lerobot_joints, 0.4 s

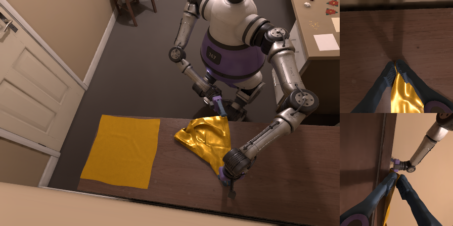R joints 55 -13 -111 71 -79 -51 -131, 379 308 808, 42 84 34, -15 -30 94, 1. L joints 88 57 -87 60 82 -81 -119, 604 550 833, 17 10 -98, 84 -54 9, 1. Torso joints 105. Camera 754 577 1688, -17 -47 -87, -79 59 -17
{"right_j1.pos": 55.1, "right_j2.pos": -13.2, "right_j3.pos": -110.6, "right_j4.pos": 71.1, "right_j5.pos": -79.4, "right_j6.pos": -50.5, "right_j7.pos": -130.8, "right_grip.pos": 1, "left_j1.pos": 87.6, "left_j2.pos": 56.6, "left_j3.pos": -86.6, "left_j4.pos": 59.5, "left_j5.pos": 81.8, "left_j6.pos": -81.1, "left_j7.pos": -119.2, "left_grip.pos": 1, "t1.pos": 105.2}

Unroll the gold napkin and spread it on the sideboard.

{"right_j1.pos": 61.0, "right_j2.pos": -10.3, "right_j3.pos": -103.1, "right_j4.pos": 81.9, "right_j5.pos": -68.2, "right_j6.pos": -39.4, "right_j7.pos": -126.1, "right_grip.pos": 0, "left_j1.pos": 92.2, "left_j2.pos": 60.1, "left_j3.pos": -85.0, "left_j4.pos": 66.0, "left_j5.pos": 77.7, "left_j6.pos": -83.9, "left_j7.pos": -119.7, "left_grip.pos": 0, "t1.pos": 105.1}
